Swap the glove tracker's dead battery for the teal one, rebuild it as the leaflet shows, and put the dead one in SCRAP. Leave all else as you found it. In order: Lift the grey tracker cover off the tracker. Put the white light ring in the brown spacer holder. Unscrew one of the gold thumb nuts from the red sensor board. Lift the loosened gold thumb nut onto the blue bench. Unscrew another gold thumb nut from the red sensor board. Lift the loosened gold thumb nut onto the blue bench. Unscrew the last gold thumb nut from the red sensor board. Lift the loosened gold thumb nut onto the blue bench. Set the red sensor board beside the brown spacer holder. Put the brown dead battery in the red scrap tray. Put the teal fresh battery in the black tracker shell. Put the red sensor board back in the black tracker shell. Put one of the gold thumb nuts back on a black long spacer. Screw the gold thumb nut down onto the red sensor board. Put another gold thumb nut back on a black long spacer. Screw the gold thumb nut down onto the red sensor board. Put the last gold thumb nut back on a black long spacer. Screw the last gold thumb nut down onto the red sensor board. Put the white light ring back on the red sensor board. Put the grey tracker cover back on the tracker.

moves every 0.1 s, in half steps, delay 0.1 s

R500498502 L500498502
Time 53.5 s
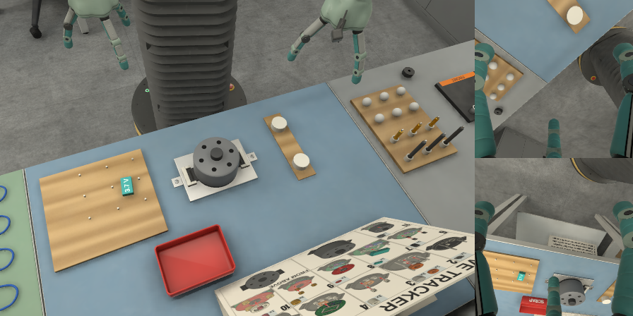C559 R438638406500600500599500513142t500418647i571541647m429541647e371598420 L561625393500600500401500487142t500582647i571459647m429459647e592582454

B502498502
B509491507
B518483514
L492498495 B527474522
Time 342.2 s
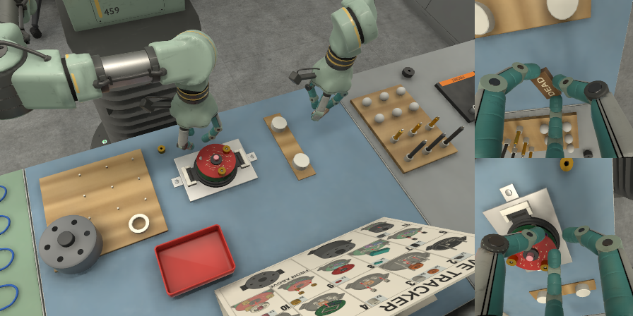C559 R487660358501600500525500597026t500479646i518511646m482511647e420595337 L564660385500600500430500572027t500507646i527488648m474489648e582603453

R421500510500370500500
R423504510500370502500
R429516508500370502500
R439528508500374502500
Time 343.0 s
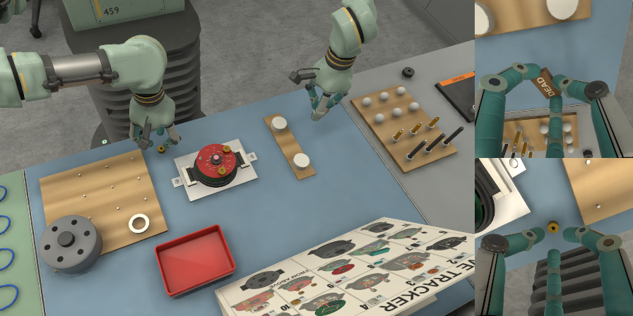C559 R469668360500600500411500546027t500479646i518511646m482511647e405592334 L564660385500600500430500572027t500507646i527488648m474489648e582603453

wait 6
R498498500
hold
Li479504493
hold
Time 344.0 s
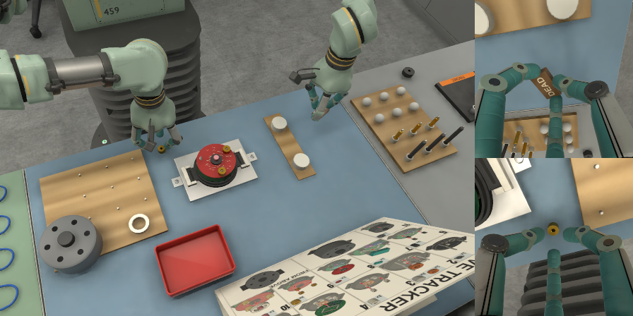C559 R469668360500600500410500543027t500479646i518511646m482511647e406592334 L564660385500600500430500572027t500507646i526488648m474489648e582603453

hold
R498512504
R498528504
R497538506
R498538504
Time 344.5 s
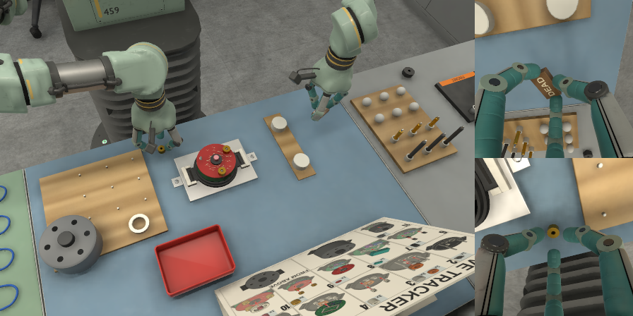C559 R469672361500600500410500543027t500479646i518511646m482511647e406595334 L564660385500600500430500572027t500507646i526488648m474489648e582603453

R498528504
R500518502
hold
R498502502
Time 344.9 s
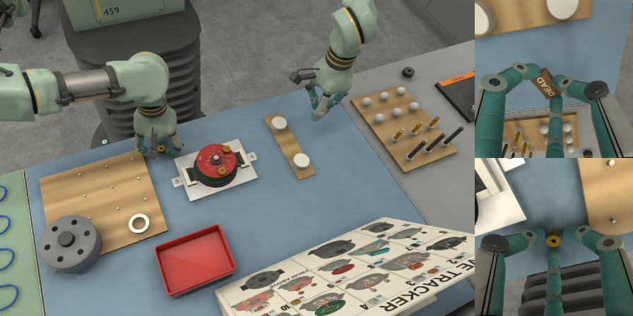C559 R469676361500600500410500543027t500479646i518511646m482511647e407598333 L564660385500600500430500572027t500507646i526488648m474489648e582603453

hold
hold
Rt500504500i497498500m504497500
hold
Rt500504500i497498500
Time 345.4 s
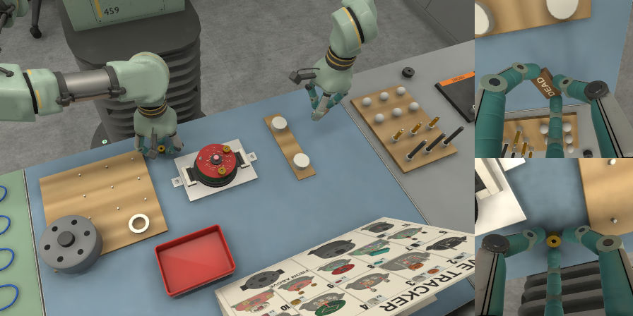C559 R469676361500600500410500543021t500481646i516510646m484509646e407598333 L564660385500600500430500572027t500507646i526488648m474489648e582603453

R498500500t500504500i496498500m503498500
Rt500502499i498498499m502499499
Rt500505498i494496497m507496497
Rt500507497i490494495m510494495
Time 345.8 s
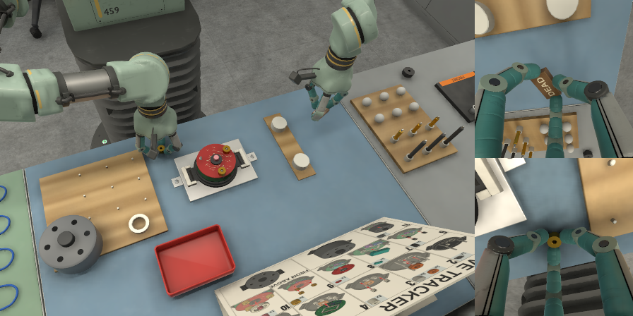C559 R469676361500600500410500543015t500484646i514508646m487507646e407598333 L564660385500600500430500572027t500507646i526488648m474489648e582603453

Ri492495496m508496496
hold
Rm507496496
Rt500506497i492495496
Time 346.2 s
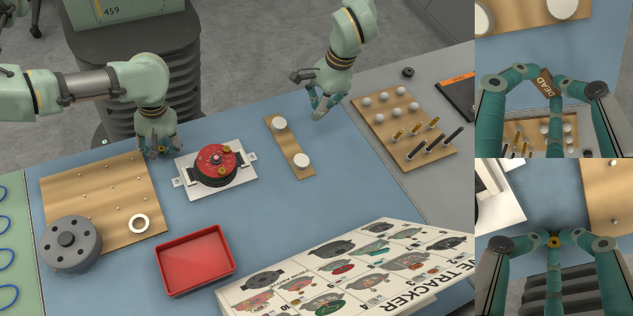C559 R469676361500600500410500543013t500485646i513508645m488507645e407598333 L564660385500600500430500572027t500507646i526488648m474489648e582603453

hold
Rt500507497m508496496
Rm508495496
R498494502
R496484502
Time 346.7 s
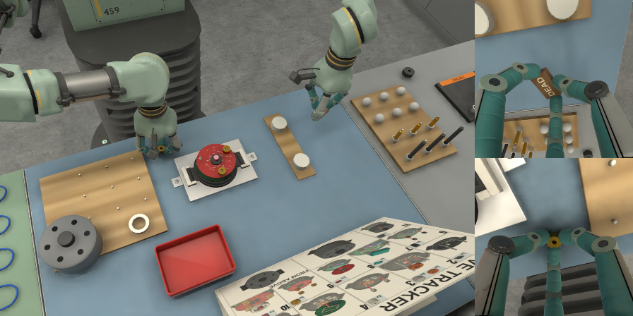C559 R469676361500600500410500544013t500485646i513508645m488507645e407598333 L564660385500600500430500572027t500507646i526488648m474489648e582603453

R498470500500478500500
R500456500500442500500
R504448498500406500500
R508446497500384500500
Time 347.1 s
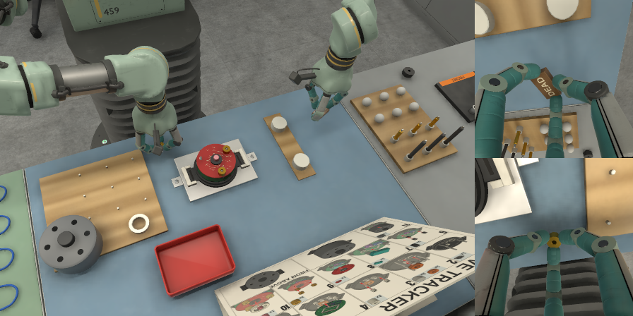C559 R469672361500600500403500525013t500485646i513508645m488507645e407595334 L564660385500600500430500572027t500507646i526488648m474489648e582603453

R515448492500376500500
R523452488500372500500
R530458485500372500500
R536466484500372500500
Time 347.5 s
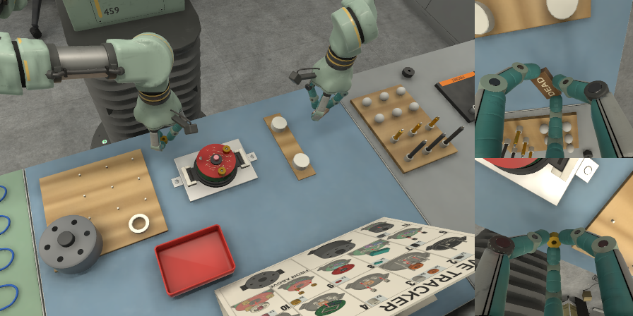C559 R473662359500600500417500444013t500485646i513508645m488507645e409583337 L564660385500600500430500572027t500507646i526488648m474489648e582603453

R540476480500372500500
R545484479500372498500
R547492477500370498500
R547496477500370500500
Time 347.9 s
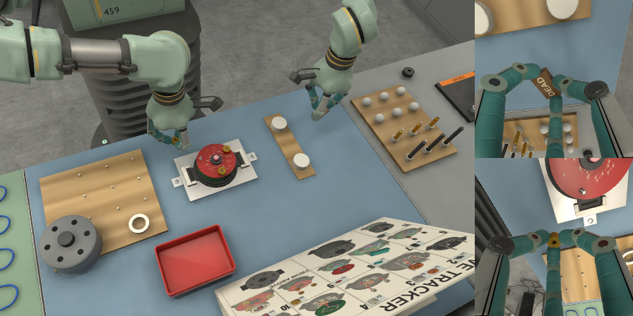C559 R481659355500600500479500402013t500485646i513508645m488507645e415580339 L564660385500600500430500572027t500507646i526488648m474489648e582603453

R547498477498370500500
R547496479498372500500
R545496479498380498500
R538496482500392498500
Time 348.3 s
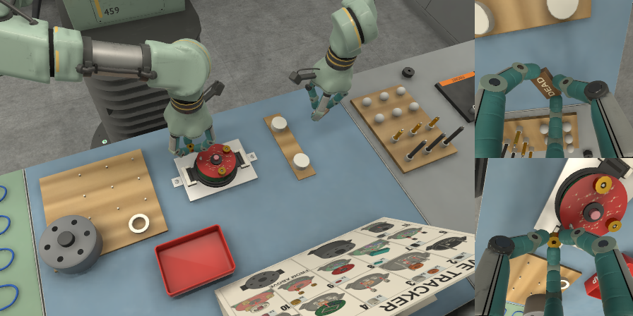C559 R490659351500600500553500415013t500485646i513508645m488507645e422580342 L564660385500600500430500572027t500507646i526488648m474489648e582603453

R528498487500418500500
R513498493500454500500
hold
hold
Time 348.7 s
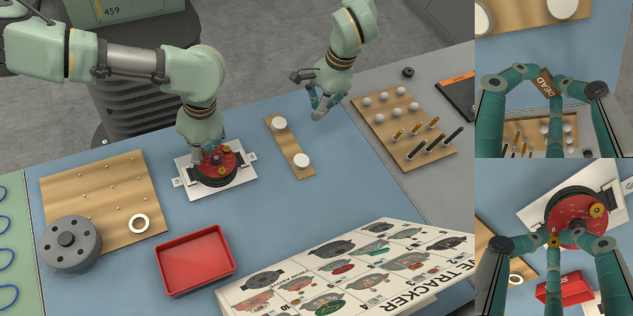C559 R494659349500600500579500439013t500485646i513508645m488507645e426581343 L564660385500600500430500572027t500507646i526488648m474489648e582603453

hold
R498498502
R498502502
R498508502
R496510502
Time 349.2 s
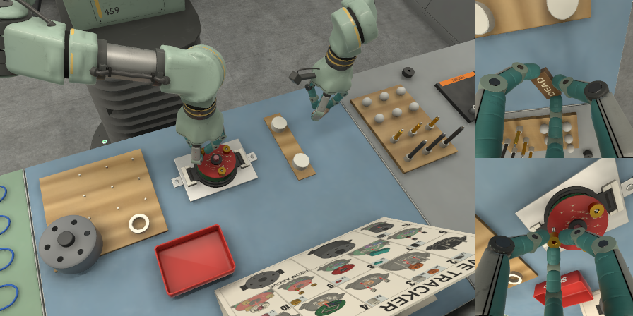C559 R494660349500600500579500439013t500485646i513508645m488507645e426581343 L564660385500600500430500572027t500507646i526488648m474489648e582603453

R496512502
R496510502
R496512500500498500500
R498510500
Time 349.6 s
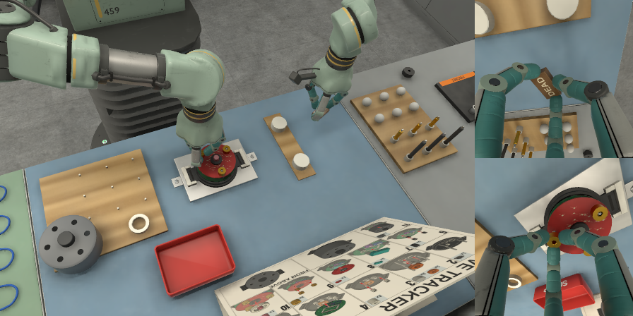C559 R493662349500600500580500439013t500485646i513508645m488507645e426583342 L564660385500600500430500572027t500507646i526488648m474489648e582603453

R498510500
R498510502
R496510502
hold
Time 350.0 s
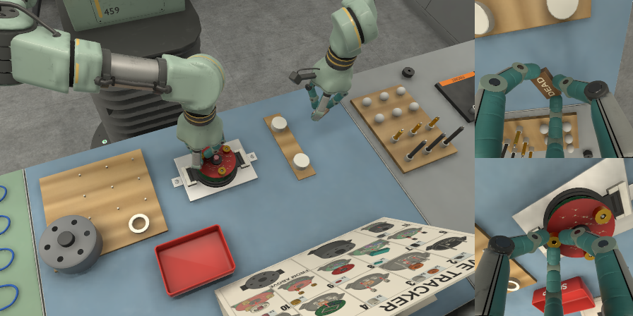C559 R494664349500600500580500440013t500485646i513508645m488507645e426584342 L564660385500600500430500572027t500507646i526488648m474489648e582603453

hold
hold
R498500502500520500500
R498500502500544500500
R498500502500584500500
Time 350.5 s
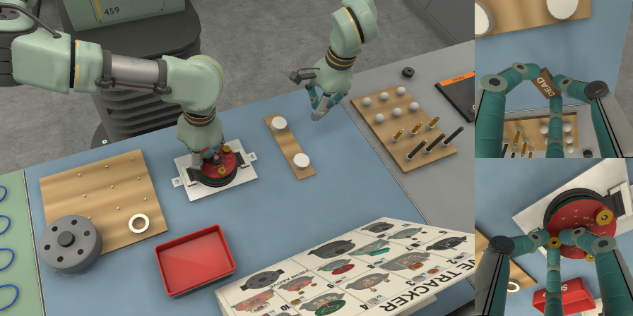C559 R493665349500600500576500435013t500485646i513508645m488507645e426584342 L564660385500600500430500572027t500507646i526488648m474489648e582603453

R498500502500616500500 Lt501498499
R498498502500638500500 Lt501498499
R498498502500646500500 Lt501498499
R498498502500650498500 Lt501498499
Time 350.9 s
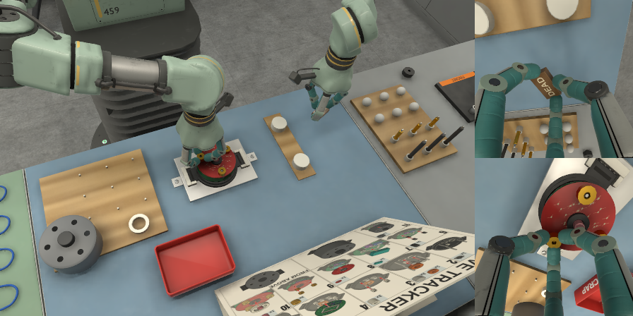C559 R493665349500600500530500405013t500485646i513507645m488507645e426585342 L564660385500600500430500572027t500507646i526488648m474489648e582603453

R498498502500650498500
R498498502500648500500
R498498502500648500500
R498498502500648500500
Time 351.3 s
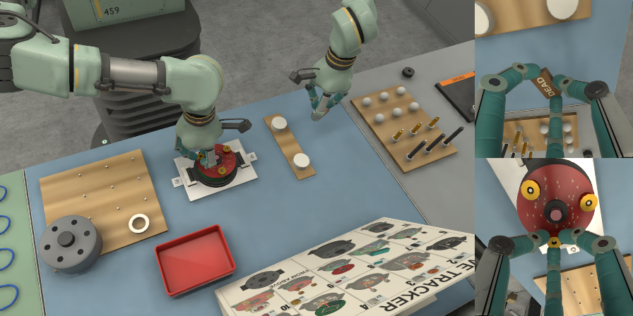C559 R493665349500600500435500424013t500485646i513507645m488507645e426587341 L564660385500600500430500572027t500507646i527488648m474489648e582603453

R498498502500648500500
R498498500500648500500
R498498500500648500500e501522494
R498498500500648500500i491497496
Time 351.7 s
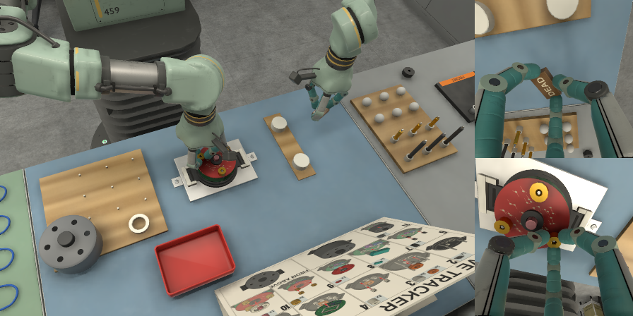C559 R494665349500600500400500503013t500485646i513507645m488507645e425589340 L564660385500600500430500572027t500507646i527488648m474489648e582603453

R498498502500648500500
R496498502500648500500
R496498500500648500500
R496498502500648500500
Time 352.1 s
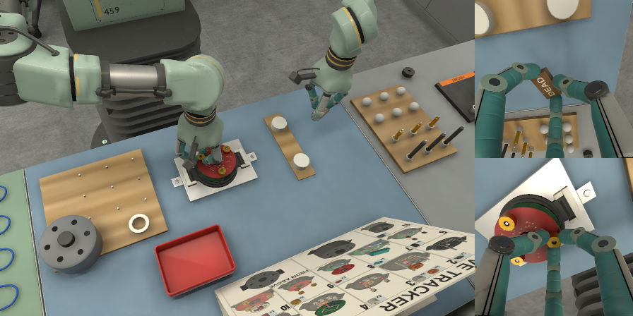C559 R494665349500600500439500580013t500485646i513507645m488507646e425592339 L564660385500600500430500572027t500507646i527488648m474489648e582603453

R496498502500648500500
R496498502500648500500
R496498502500648500500
R496498502500648500500
